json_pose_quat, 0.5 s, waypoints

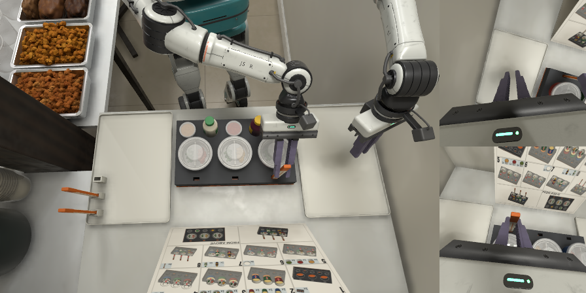R 684 24 148, 62 -18 -77, -28 -96 0, 17. L 694 240 168, 26 4 -97, 15 -99 0, 16. Camera 762 -165 807, -29 7 -96, 30 95 -2
{"right": {"position": [0.684, 0.024, 0.148], "rotation": [0.049, 0.931, -0.131, 0.337], "gripper": 0.017}, "left": {"position": [0.694, 0.240, 0.168], "rotation": [0.010, -0.988, -0.076, -0.131], "gripper": 0.016}}

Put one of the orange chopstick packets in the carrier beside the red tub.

{"right": {"position": [0.685, 0.024, 0.136], "rotation": [0.049, 0.930, -0.131, 0.341], "gripper": 0.032}}
